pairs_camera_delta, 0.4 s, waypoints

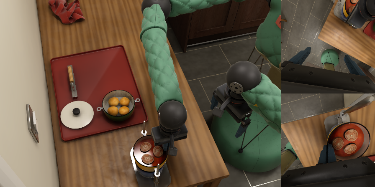R 92 187 1135, -1 59 81, -96 21 -17, 4. L 269 81 1013, 0 59 81, -52 -69 50, 110. Camera 1153, 0 -59 -81

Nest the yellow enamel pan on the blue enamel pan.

R: position x=+0 y=+2 z=+2 rotation rx=-0.1 ry=-0.3 rz=+0.2 grip=-3 | L: position x=+0 y=+0 z=+0
